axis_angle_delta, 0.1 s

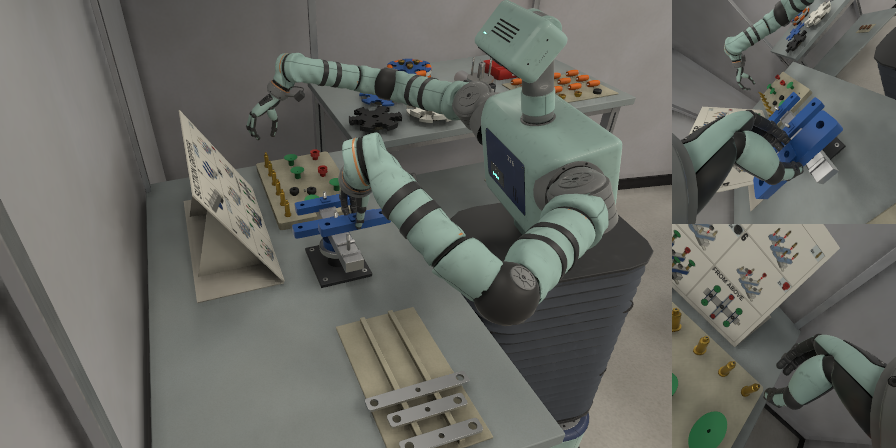R 631 -449 105, 0 0 -100, 99 13 0, 30, tips 13 18 104, 18 60 105, 4 61 105. L 490 118 181, 0 1 -100, -13 99 1, 24, tips 13 -20 104, 18 -57 105, 3 -57 105. Base. Camera 656 911 750, -13 -80 -58, -98 18 -3

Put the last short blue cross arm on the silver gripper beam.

right position: 0.0 0.0 0.0; gripper: 3.0; thumb: 0.0 0.0 0.0; index: 0.0 0.0 0.0; middle: 0.0 0.0 0.0
left position: 0.7 -2.4 -1.0; rotation: -0.79 -0.57 0.20 0.6; gripper: 1.0; thumb: 0.3 -2.7 -1.0; index: -0.1 1.8 -0.6; middle: 0.0 0.9 -0.3
base: 0.0 0.0 0.0
